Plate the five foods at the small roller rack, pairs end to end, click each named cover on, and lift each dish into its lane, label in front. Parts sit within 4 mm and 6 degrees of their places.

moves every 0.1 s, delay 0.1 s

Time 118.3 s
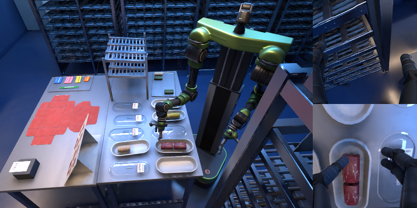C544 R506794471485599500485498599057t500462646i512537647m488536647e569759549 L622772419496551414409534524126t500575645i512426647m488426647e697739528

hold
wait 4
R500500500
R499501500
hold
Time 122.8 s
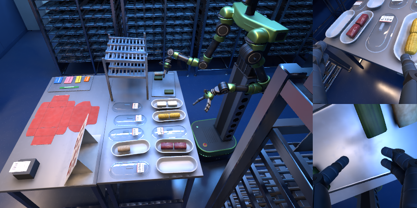C544 R519798677487599505525498597058t500462646i512537647m488537647e612754664 L588772525437551442453534581126t500575645i512426647m488426647e718739550

R462505556500483500500
R464505554501483500500
R467504550501484500500
R474503540501487500500
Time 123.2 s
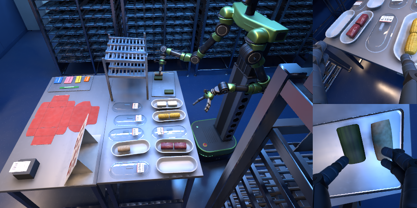C544 R507801695487599503506498600058t500462646i512537647m488537647e594743675 L588772525437551442453535581126t500575645i512426647m488426647e718739550

R481501529500491500500
R490500517500495500500
hold
hold
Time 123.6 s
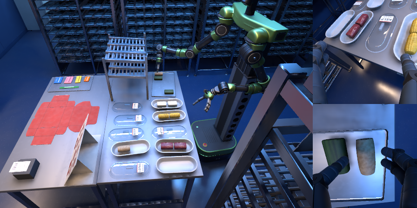C544 R502801703487599501497499600058t500462646i512537647m488537647e586736681 L588772525437551442453535581126t500575645i512426647m488426647e718739550

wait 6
R502498499
hold
hold
R501499500
